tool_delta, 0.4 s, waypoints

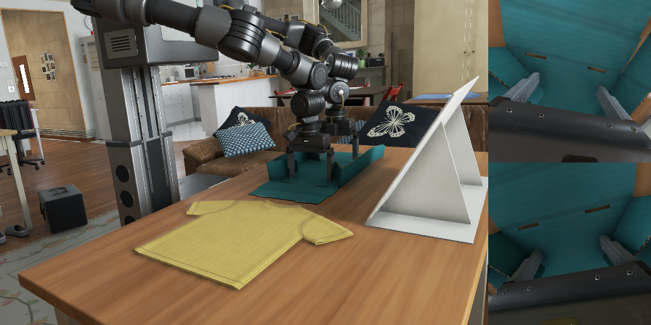R 168 324 1069, 0 100 0, -82 0 57, 110. L 278 309 1206, 1 100 0, 82 -1 -57, 110. Base. Camera 338, -2 24 97, 100 8 0

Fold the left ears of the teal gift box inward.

R500501505500500500501 L537491501500500500500 B500500500
